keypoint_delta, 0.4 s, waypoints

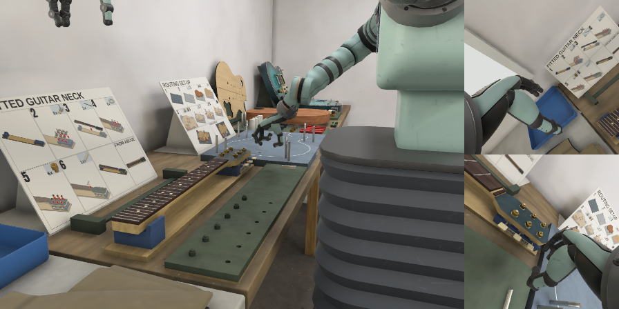R 110 264 1178, 0 100 1, -87 -1 49, 22, tips 13 15 91, 13 64 92, 5 36 62. L -226 -61 632, 0 100 0, 94 0 -34, 70, tips 12 2 105, 18 -80 105, 3 -81 105. Base. Camera 329, 0 24 97, 100 0 0

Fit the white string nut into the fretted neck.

R544515488511499507490499489t499496500i500505500m500500500 L500500500t500500500i500500500m500500500 B500500500
